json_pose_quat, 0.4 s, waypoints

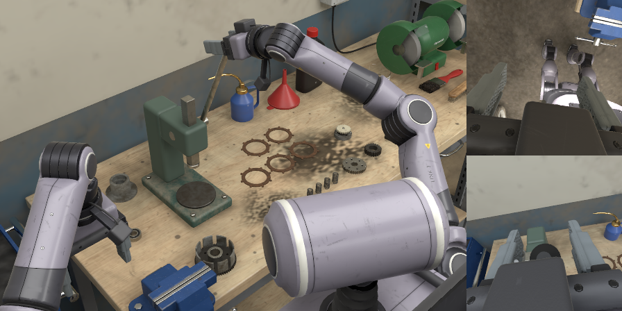R 674 -260 495, 95 0 -32, 0 -100 0, 62. L 377 252 375, 0 0 -100, 0 -100 0, 94. Camera -240 466 1049, 62 -51 -60, -65 -76 -3
{"right": {"position": [0.674, -0.260, 0.495], "rotation": [0.001, 0.812, 0.002, 0.584], "gripper": 0.062}, "left": {"position": [0.377, 0.252, 0.375], "rotation": [0.001, 1.000, 0.000, -0.001], "gripper": 0.094}}

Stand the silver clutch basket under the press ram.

{"right": {"position": [0.595, -0.243, 0.423], "rotation": [-0.001, 0.821, 0.000, 0.571]}, "left": {"position": [0.376, 0.251, 0.375]}}
